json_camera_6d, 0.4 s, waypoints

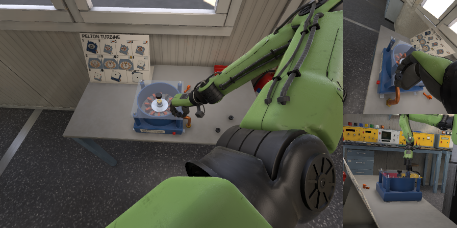R 36 1 675, 0 56 83, -88 -40 27, 17, tips 15 30 124, 24 61 125, 6 62 125, -10 42 57. Base. Head -37 57. Camera 743, 0 -54 -84
{"arm": {"position": [0.036, 0.001, 0.675], "rotation": [-0.484, 0.726, -0.489, -0.875, -0.404, 0.267], "gripper": 0.017, "thumb": [0.015, 0.030, 0.124], "index": [0.024, 0.061, 0.125], "middle": [0.006, 0.062, 0.125], "ring": [-0.010, 0.042, 0.057]}, "base": [0.000, 0.000, 0.000], "head": [-0.651, 1.001]}

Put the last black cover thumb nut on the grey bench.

{"arm": {"position": [0.035, 0.002, 0.678], "rotation": [-0.213, 0.821, -0.530, -0.977, -0.181, 0.113], "gripper": 0.002, "thumb": [0.017, 0.051, 0.117], "index": [0.022, 0.050, 0.122], "middle": [0.006, 0.054, 0.121], "ring": [-0.010, 0.042, 0.057]}, "base": [0.000, 0.000, 0.000], "head": [-0.650, 1.000]}
